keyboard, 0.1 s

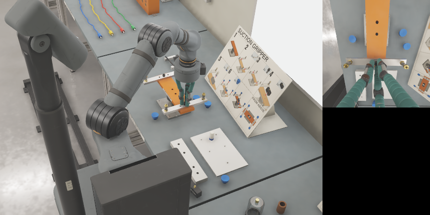R 103 1155 1299, 0 100 0, 37 0 93, 11. Base. Camera 1273, 0 67 74, 100 0 0

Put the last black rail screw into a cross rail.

> e12 x11
